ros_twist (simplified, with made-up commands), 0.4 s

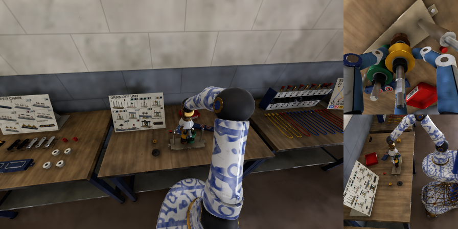R 504 16 987, 0 0 -100, 93 37 0, 44, tips 0 -32 146, 25 15 146, -24 14 146. Base. Camera 23 145 1622, 73 -6 -68, -8 -100 0

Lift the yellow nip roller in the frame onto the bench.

twist: {linear: {x: 0.000, y: 0.001, z: 0.060}, angular: {x: 0.00, y: 0.00, z: 0.00}}
gripper: {position: 0.029}
thumb: {thumb_x: 0.000, thumb_y: 0.000, thumb_z: 0.000}
index: {index_x: 0.000, index_y: 0.000, index_z: 0.000}
middle: {middle_x: 0.000, middle_y: 0.000, middle_z: 0.000}
cmd_vel: {linear: {x: 0.000, y: 0.000}, angular: {z: 0.000}}
